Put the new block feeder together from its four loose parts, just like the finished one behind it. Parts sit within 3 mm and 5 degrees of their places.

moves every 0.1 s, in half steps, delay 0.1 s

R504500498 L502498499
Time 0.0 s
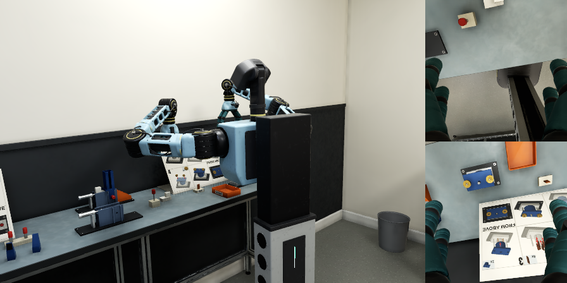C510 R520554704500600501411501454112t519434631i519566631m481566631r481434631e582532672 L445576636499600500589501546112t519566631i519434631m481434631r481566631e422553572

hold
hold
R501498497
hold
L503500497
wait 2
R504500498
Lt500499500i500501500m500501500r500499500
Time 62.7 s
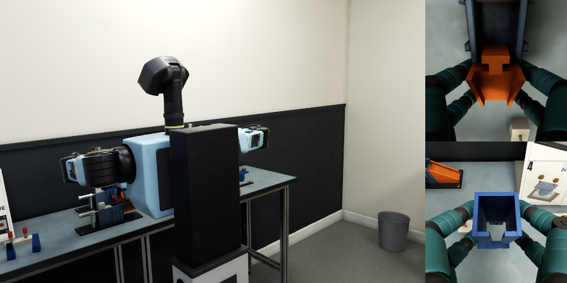C510 R445587644453567557578501563033t519476630i519525631m481525631r481476631e547557607 L398628602501600499438501579033t519524630i519475631m481475631r481524631e377566529

L501504497
hold
L500502496
L500500496
hold
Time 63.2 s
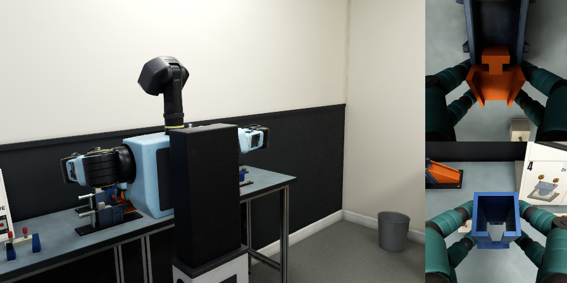C510 R445587644453567557578501563033t519475631i519525631m481525631r481475631e547557607 L398629602501600499438501579033t519524630i519475631m481475630r481524631e377566529

hold
L500502496
L500504496
L499508498
L499510498
L499510498
L499512498
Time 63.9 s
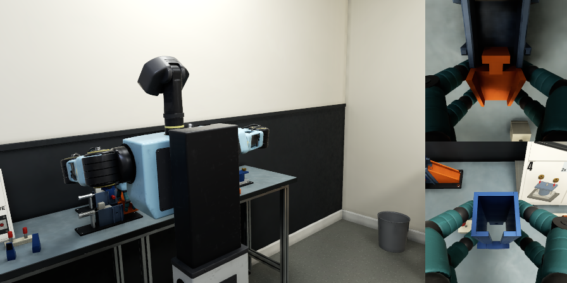C510 R445587644453567557578501563033t519475631i519525631m481525631r481475631e547557607 L398630602501600499438501579033t519524630i519475631m481475630r481525631e377567529

L499512498
L501514497
L501512497
L501512497
L499512498
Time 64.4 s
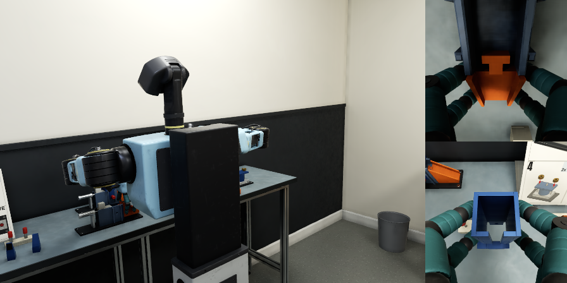C510 R445587644453567557578501563033t519475631i519525631m481525631r481475631e547557607 L398633603500600499438501579033t519524630i519475631m481475630r481525631e378569529

L498512496
L500510496
L499508494
L500506496
hold
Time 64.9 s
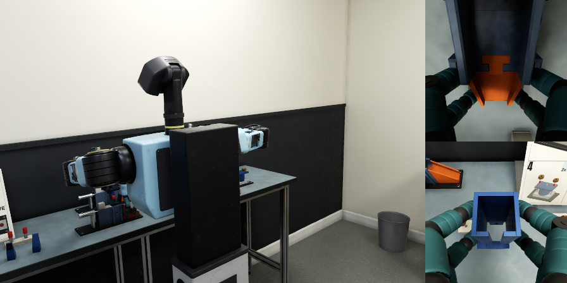C510 R445587644453567557578501563033t519475631i519525631m481525631r481475631e547557607 L398636602501600499438501579033t519524630i519475631m481475630r481525631e378569529

hold
L498504496
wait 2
Lt500487496i500521492m500521492r500480493
Lt500501500i500501500m500501500r500501500
Lt500502500i500498500m500498500r500502500
Lt500504500i500496500m500496500r500504500
Lt500510500i500490500m500490500r500510500
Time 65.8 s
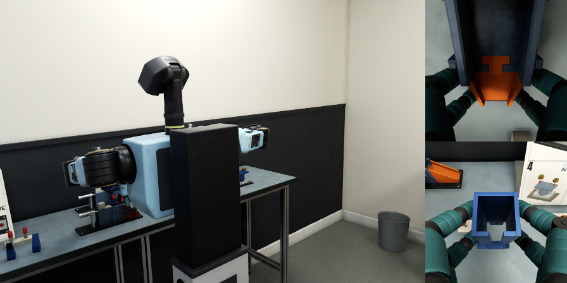C510 R445587644453567557578501563033t519475631i519525631m481525631r481475631e547557607 L398636602500600499438501579038t519527630i519473631m481473631r481527631e378570529

Lt500513500i500487500m500487500r500513500
Lt500509500i500491500m500491500r500509500
Li500496500
L501498497m500499500
hold
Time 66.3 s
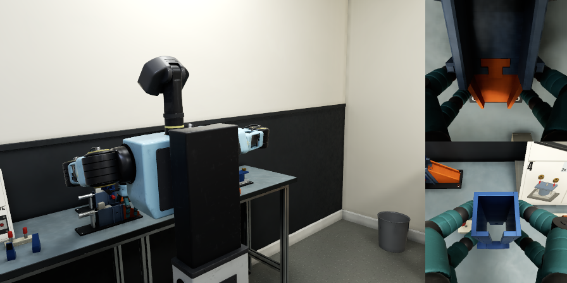C510 R445587644453567557578501563033t519475631i519525631m481525631r481475631e547557607 L398636602501600499438501579060t519538630i519462631m481462631r481538631e378570529

hold
hold
L500488496i500499500r500501500
L500476496t500502500i500498500m500498500r500503500
L499458498
L499444498t500504500i500496500m500496500r500504500
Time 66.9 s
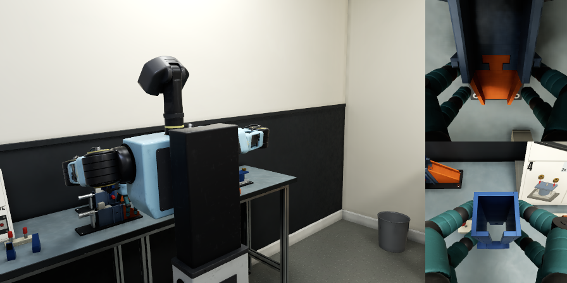C510 R445587644453567557578501563033t519475631i519525631m481525631r481475631e547557607 L398633602500600499438501579063t519540630i519461631m481461631r481540631e378568529

L499434498
L497428495t500505500i500495500m500495500r500505500
L492428488i500495500m500495500
L486428480t500505500i500495500m500495500r500505500
L473432466t500505500i500495500m500494500r500505500
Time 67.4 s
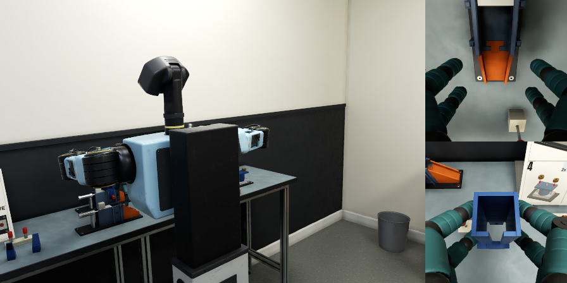C510 R445587644453567557578501563033t519475631i519525631m481525631r481475631e547557607 L397619601500600500438501579075t519545631i519455631m481455631r481545631e374562528

L460438457i500495500r500505500
L452452449t500505500i500495500m500495500r500506500
L449470446501500497500i500495500m500496500
R493498490 L449484446502500495500t500504500m500496500r500504500
R485498481 L451494446506500493500t500503500i500496500m500496500r500503500
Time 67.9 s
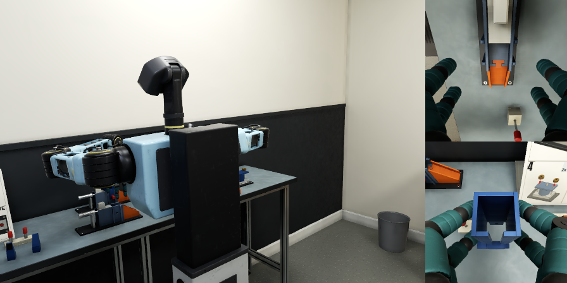C510 R445587644453567557578501563033t519475631i519525631m481525631r481475631e547557607 L388609592501600501438500579088t519552631i519448631m481448631r481552631e364558518

R471496469 L450498444505498491500
R460494461 L452502443507498490500t500502500i500497500m500497500r500503500
R449494451 L451502441507500490500
R442496445 L450502439507500490500t500503500i500498500m500497500r500503500
R441498443 L448502436507500490500m500498500
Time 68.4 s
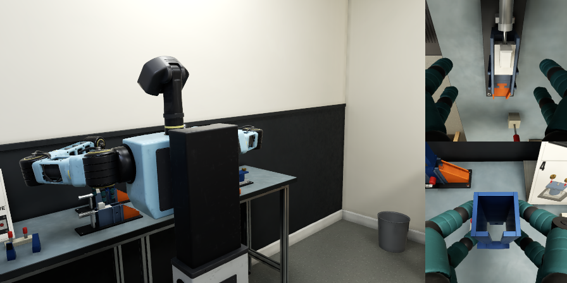C510 R436587636454568557578501563033t519475631i519525631m481525631r481475631e537559612 L377610581508600506438500578094t519555631i519445631m481445631r481555631e355560502

R441498443 L448502436507500490500t500503500i500497500m500498500r500503500
R444498444 L448502434507500490500i500498500r500502500
R444496444 L448504434507500490500t500502500i500497500m500498500r500502500
R447496447 L445506433507498490500m500498500
R448496449 L443506434507498490500t500502500i500498500m500498500r500502500
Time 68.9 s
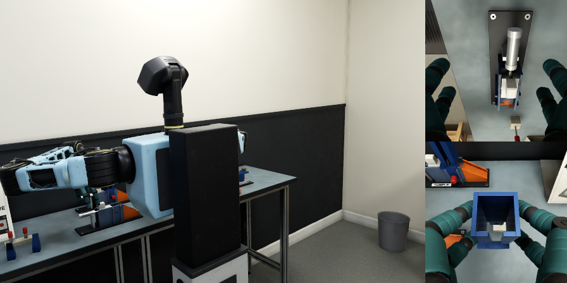C510 R424587625454567557578500563033t519475631i519525631m481525631r481475631e520562617 L366610567515598512438500578101t519559631i519441631m481442631r481558631e350562484

R449498451 L447504436505500491500
R447500452e421502501 L453502440506500493500i500499500m500499500
R450500453e421498496 L465502452m500499500
R452500452 L474504463503500497500
R454502453
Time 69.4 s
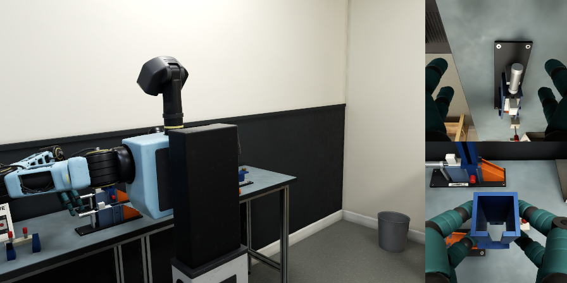C510 R412587615454568558578500562033t519475631i519524631m481525631r481475631e504563617 L356611556520597516438500578105t519560631i519440631m481440631r481560631e350562471

R455502455 L495500489
R453500455 L501498497
R456498456
R456498456
R458498456i500462479m500462480r500538480e441488481
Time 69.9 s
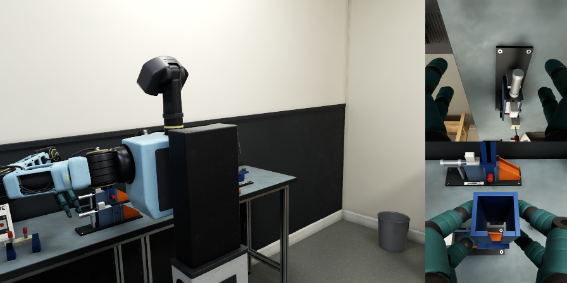C510 R401588606454568557578500562033t519475631i519524631m481524630r481475631e490563614 L355612555520597515438501578105t519560631i519440631m481440631r481560631e350562470

R458500457502500499500e440476479
R458502457e444474479
R457502460e445470477
R458506462e449474475
R463516467e456484476
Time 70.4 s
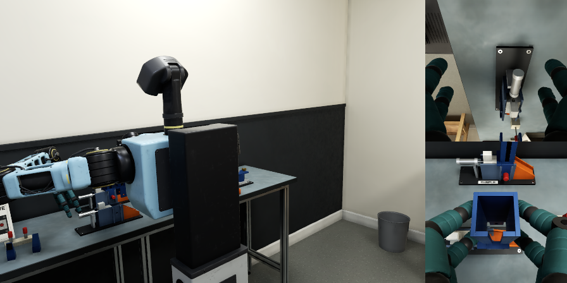C510 R391589597455567558578499562033t519475631i519524631m481524631r481475631e477558610 L355612555520597515438501578105t519560631i519440631m481440631r481560631e350562470

R471528471
R479528479
R488524483
R495514489
hold
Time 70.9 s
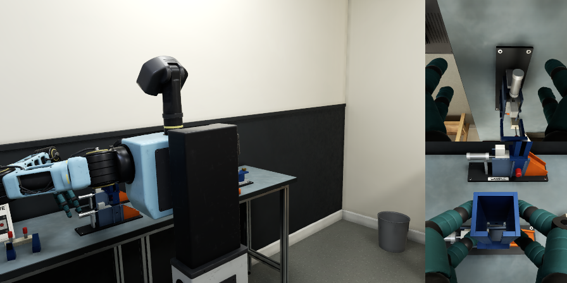C510 R386594593454567558578499562033t519475631i519524631m481524630r481475631e472558606 L355612555520597515438501578105t519560631i519440631m481440631r481560631e350562470

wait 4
R504496500 L504498500
R505496502 L505498502
hold
hold
hold
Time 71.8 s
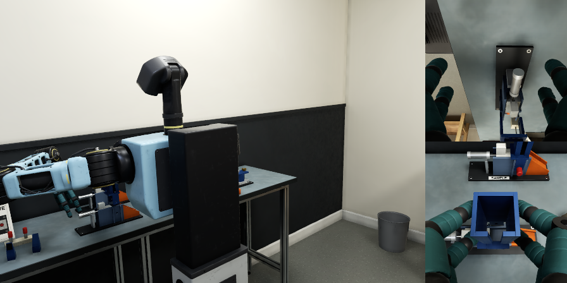C510 R386594593454567558578499562033t519475631i519524631m481524630r481475631e472558606 L355612555520597515438501578105t519560631i519440631m481440631r481560631e350562470

hold
R504500500
R504504500499500503500
R505506502
R505506502
R505504502499498503500
R504502500
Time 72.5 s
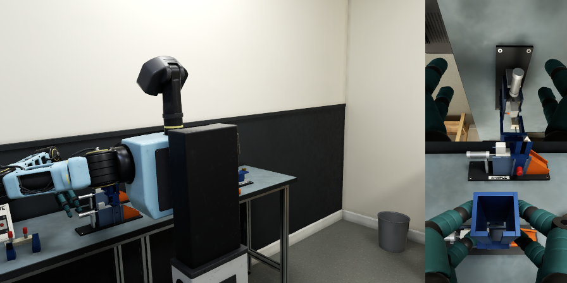C510 R387595593454567558578500562033t519475631i519524631m481524631r481475631e473559607 L355612555520597515438501578105t519560631i519440631m481440631r481560631e350562470

hold
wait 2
R504500500
R504502500
R504504500
R504506500
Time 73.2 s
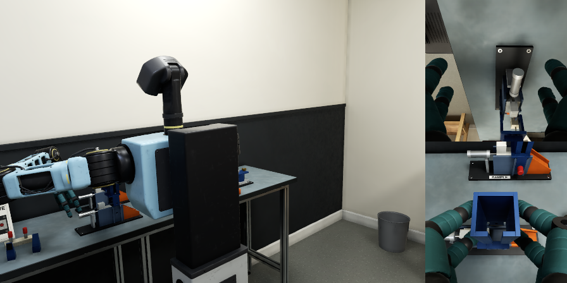C510 R387596593453567557578501563033t519475631i519524631m481524631r481475631e474560607 L355612555520597515438501578105t519560631i519440631m481440631r481560631e350562470

R504506500
R504506498
R504504498
R504506498
R504506500
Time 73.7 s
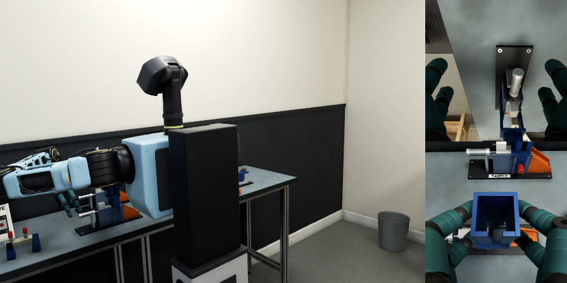C510 R387598593453567557578501563033t519475631i519524631m481524631r481475631e474560607 L355612555520597515438501578105t519560631i519440631m481440631r481560631e350562470

R504506500
hold
hold
hold
R503502501
R503504501
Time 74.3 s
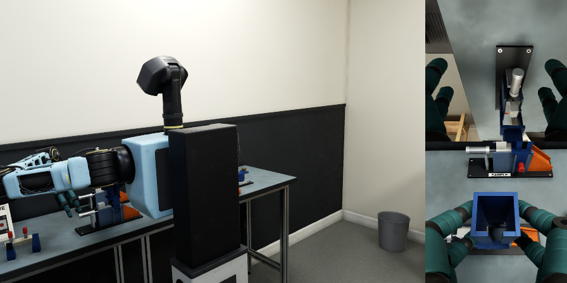C510 R387599593452567557578501563033t519475631i519524631m481524630r481475631e474561607 L355612555520597515438501578105t519560631i519440631m481440631r481560631e350562470

R503508501
R504510498
R504512500
R504514500
R504514500
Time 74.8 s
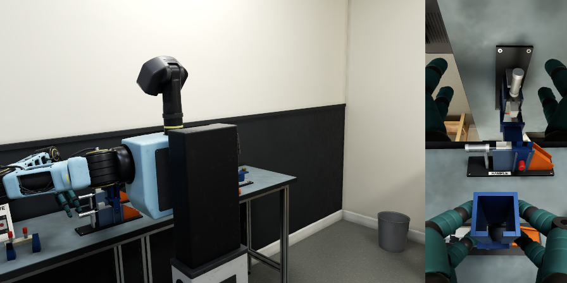C510 R387601593452567557578502563033t519475631i519524631m481524630r481475631e474562607 L355612555520597515438501578105t519560631i519440631m481440631r481560631e350562470

R504516498
R504516498
R502516499
R502512499
R502510499
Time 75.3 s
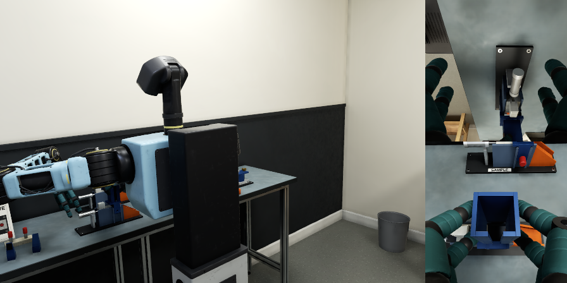C510 R387605593453567557578501563033t519475631i519524631m481524630r481475631e474564607 L355612555520597515438501578105t519560631i519440631m481440631r481560631e350562470

R504510498
R504508498
R504506498
R503504501
hold
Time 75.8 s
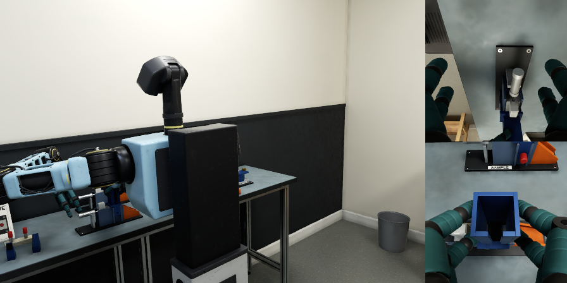C510 R387607593453567557578501563033t519475631i519524631m481525631r481475631e474565607 L355612555520597515438501578105t519560631i519440631m481440631r481560631e350562470

hold
R502502499t500518494i500470487m500470487r500530487
Rt500506499i500489497m500489497r500511497
Rt500499500i500501500m500501500r500499500
Rt500497500i500503500m500503500r500497500
Rt500495500i500505500m500505500r500495500
Rt500487500i500512500m500512500r500487500
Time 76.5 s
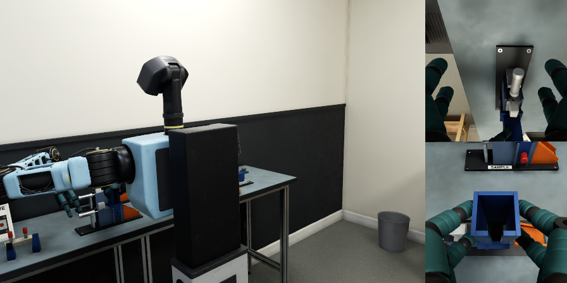C510 R387608593453567557578501563040t519472631i519528631m481528631r481472631e474565607 L355612555520597515438501578105t519560631i519440631m481440631r481560631e350562470

Rt500489500i500512500m500512500r500489500
R504498500t500493500i500508500m500508500r500492500
Ri500503500r500497500
hold
hold
hold
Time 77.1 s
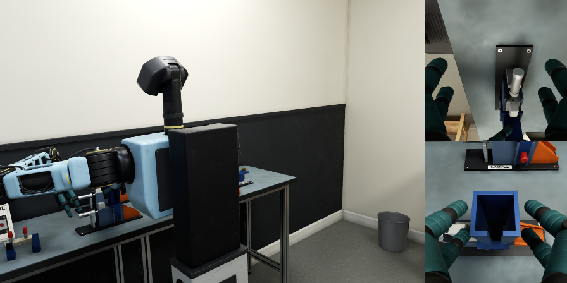C510 R387608593453567557578501563060t519462631i519538631m481538631r481462631e474565607 L355612555520597516438501578105t519560631i519440631m481440631r481560631e350562470

R508488490
R516478477t500499500i500501500m500501500r500499500
R528462461
R537452450t500498500i500502500m500502500r500498500e492454502
R541446450e489430501
R543448458499500498500t500499500r500499500e492432502
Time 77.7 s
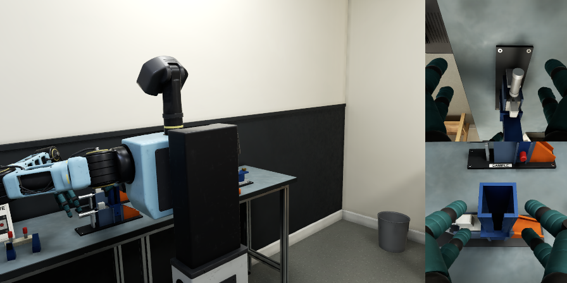C510 R391601587452567557577502563063t519460631i519539631m481539631r481461631e473558607 L355612555520597515438501578105t519560631i519440631m481440631r481560631e350562470

R538458478497492493500e514452511 Le499496503
R531466497492482488500t500501500i500499500m500499500
R529476515488474483500
R530478526487470482500r500501500
R534480531487466482500t500501500
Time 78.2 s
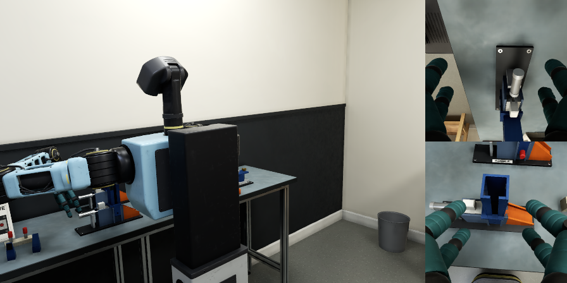C510 R398594584451572549570500571063t519460631i519539631m481539631r481460631e480551611 L355612555520597515438501578105t519560631i519440631m481440631r481560631e350561470

R536480534487466482500i500499500m500498500
R536484536487466482500t500505500i500492500m500492500r500507500
R537486538486466480500t500501500i500499500m500499500r500501500
R535490539486466480500t500507499i500490499m500491499r500510499
R532492540487466482500t500500501i500501500m500501500r500499500
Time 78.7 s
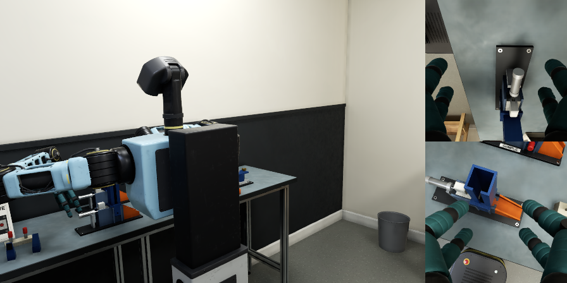C510 R405591591452583529550499587056t519463631i519535631m481535631r481464631e497550617 L355612555520597516438501578105t519560631i519440631m481440631r481560631e350561470

R529496539489466481500t500499500r500499500
R526498538493466481500t500499500i500503500r500498500
R524498537497466479500r500499500
R522500538501466478500i500499500m500499500r500501500
R518504540503466477500t500504500i500493500m500493500r500507500
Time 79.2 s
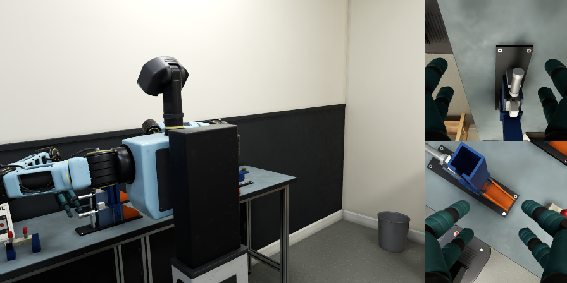C510 R411590599460591512526499597055t519465631i519535631m481536631r481465631e505550618 L355612555520597516438501578105t519560631i519440631m481440631r481560631e350561470

R517508543503466477500t500501500i500499500m500499500r500501500
R516512545503466477500t500506499i500492499m500492499r500508499
R517512547503466477500t500501500i500501500m500501500r500499500
R515514548503466477500r500499500
R514516551503466479500t500499501i500502501m500502501r500498501
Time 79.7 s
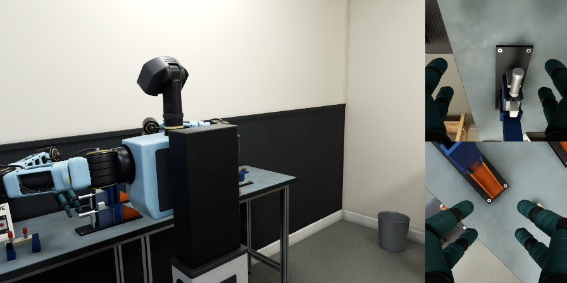C510 R414593608474596505500495600046t519469630i519530631m481531630r481469631e504550618 L355612555520597515438501578105t519560631i519440631m481440631r481560631e350561470

R511520552503466479500
R508522556505466478500t500501500i500498500m500499500r500502500
R507526558504466476500t500505499i500492499m500492499r500508499
R507528558504466476500t500501500i500499500m500499500r500501500
R505530559503466479500t500507499i500490498m500490498r500510498
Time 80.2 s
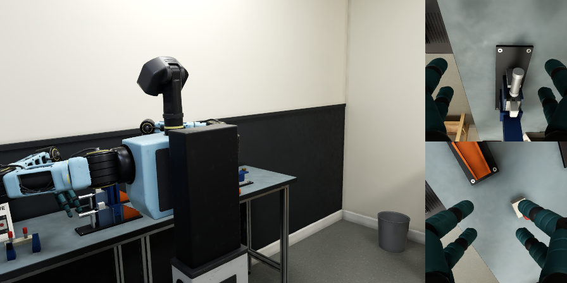C510 R416598620490599502474496596042t519470631i519529631m481529631r481471631e498551617 L355612555520597515438501578105t519560631i519440631m481440631r481560631e350561470

R505530559503466479500t500500501i500501500m500501500r500499500
R502530556504470480500
R499528551505472482500m500503501
R500524539505478487500t500499500
R502518528502484490500
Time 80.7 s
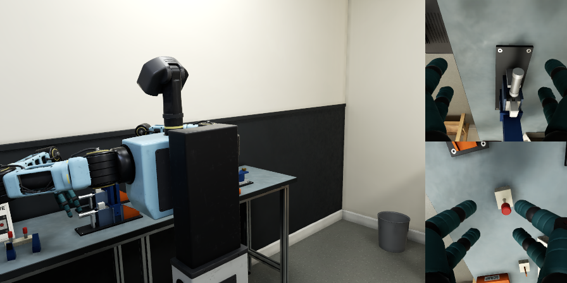C510 R417604632505600502452500588041t519471632i519528631m481529631r481472631e490552615 L355612555520597515438501578105t519560631i519440631m481440631r481560631e350561470

R503510516502492495500
hold
hold
hold
R502504499t500501500
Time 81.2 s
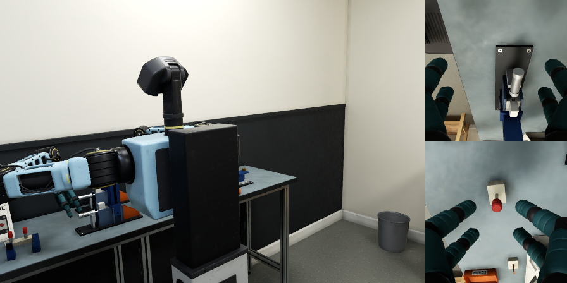C510 R417606635508600504447501585042t519471631i519529631m481529631r481471631e488552614 L355612555520597515438501578105t519560631i519440631m481440631r481560631e350561470

R502512499i500499500m500499500r500501500
R502522499t500505499i500494499m500493499r500507499
R501530497t500502500i500498500m500498500r500502500
R501536497t500507498i500491498m500490498r500510498
R501542497502498499500t500500501i500500501m500499500r500500501
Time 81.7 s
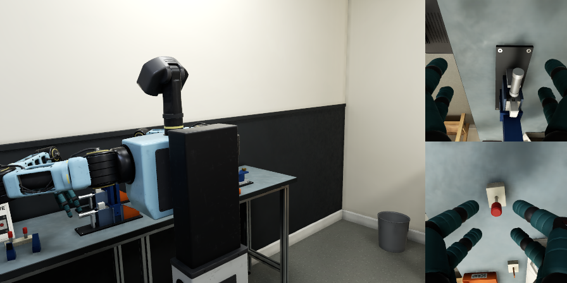C510 R416611635508600504447501585034t519475631i519525630m481525631r481475630e488554614 L355612555520597515438501578105t519560631i519440631m481440631r481560631e350561470

R502546499m500501501
R502546499t500499501i500502501m500503501r500497501
R502542499
R502536499501500502500
R502528499
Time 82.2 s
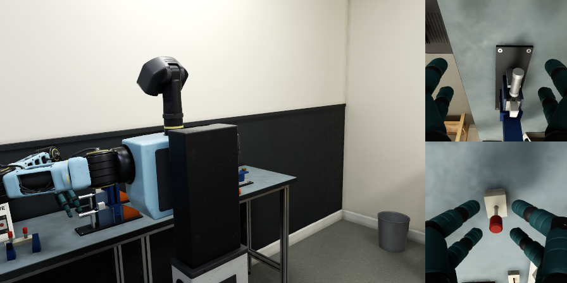C510 R416621635509600504447501585033t519475631i519525631m481525631r481475631e487558614 L355612555520597515438501578105t519560631i519440631m481440631r481560631e350561470

R501520497r500501500
R501512497
hold
hold
hold
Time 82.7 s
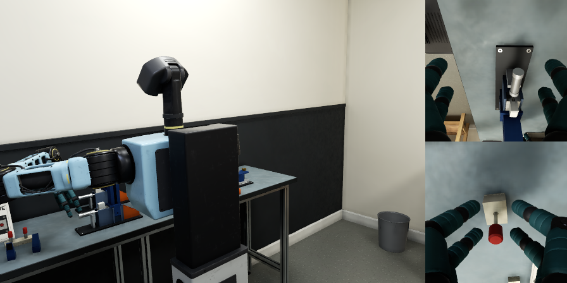C510 R416624635508600505447500585033t519475631i519525631m481525631r481476631e487559614 L355612555520597515438501578105t519560631i519440631m481440631r481560631e350561470

R504498500
Rt500501500i500499500m500499500r500501500
Rt500506498i500492498m500491498r500509498
Rt500501500i500499500m500499500r500501500
Rt500507498i500489497m500489497r500511497
Rt500503501i500497501m500497501r500503501
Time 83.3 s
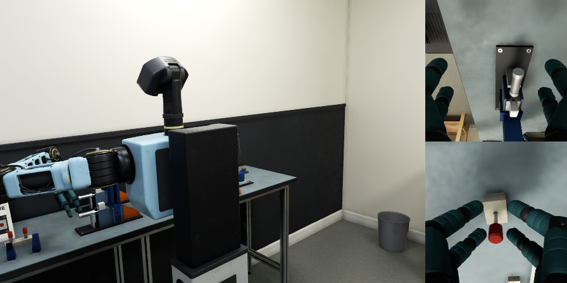C510 R416624635508600505447500585025t519479631i519520630m481520630r481481630e487559614 L355612555520597515438501578105t519560631i519440631m481440631r481560631e350561470

Rt500504501i500497501m500497501r500503501
Rt500503501i500498501m500498501r500502501
Rt500501500i500499500
Rt500512495i500483493m500482493r500518493
Rt500520490i500471484m500470483r500530483
Rt500522488i500467480m500465478r500535478
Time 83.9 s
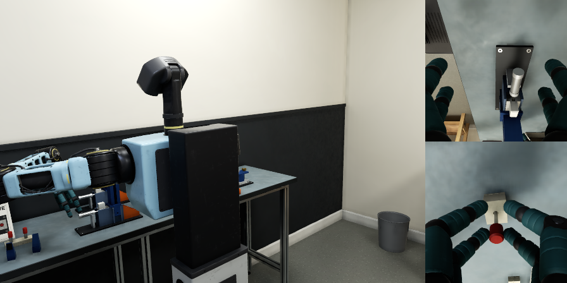C510 R416624635508600505447500585004t519489629i519509628m481515631r481486631e487559614 L355612555520597515438501578105t519560631i519440631m481440631r481560631e350561470

Rt500512493i500481488m500468481r500531481
Rt500506497i500490494m500476487r500524487
Rt500499500i500499499m500485493r500515493
Rt500493503i500508503m500495498r500505498
Rt500492503i500511504m500497499r500503499
hold
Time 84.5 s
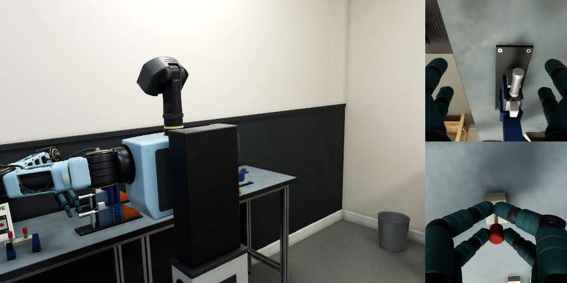C510 R416624635508600505447500585005t519487629i519509627m481515630r481485630e487559614 L355612555520597515438501578105t519560631i519440631m481440631r481560631e350561470

R504498498t500506498i500493497m500483493r500517493 L502500499
R504494498t500517492i500476487m500471484r500529484e496490500 Le501498502
R504486498t500521489i500470481m500465478r500535478e495484498 Le501494502
R502478499t500513492i500480486m500466479e495478498
R502472499t500507496i500489493m500474486r500527485e495474498 L504500498e502482504
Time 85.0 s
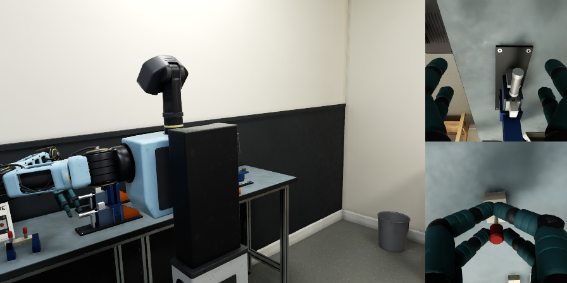C510 R416622635508600505447500585000t519493627i519503625m481514630r481487630e487557614 L355612555520597516438501578105t519560631i519440631m481440631r481560631e350560470

R502468499t500501500i500498499m500482492r500518492e495468498 Le501478502
R502460499t500494502i500507503m500492497r500508497e495462498 Le502472504
R504456498t500491503i500512504m500497499r500503499e496456500 Le502470504
R504450498i500511504m500497499r500503499e497452499 L502500499e502466504
R504448498t500503499i500496498m500485494r500515494e497450499 Le503466505
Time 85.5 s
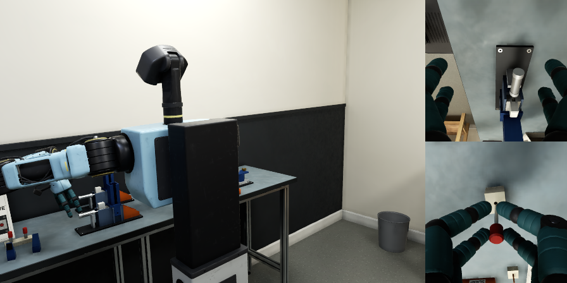C510 R416613635508600505447500585011t519485629i519512628m481515630r481485631e487549614 L355612555520597515438501578105t519560631i519440631m481440631r481560631e350554470

R502446499t500515493i500479489m500472486r500528485e495448498 Le503464505
R502446499t500522489i500470481m500465478r500536477e495448498 Le503464505
R502446499t500516492i500477485m500465478r500535477e495450498 Le503466505
R504446498t500508496i500488493m500472484r500528484e497452499 Le503468507
R504448498t500502500i500497499m500481491r500519491e497452497 Le503466507
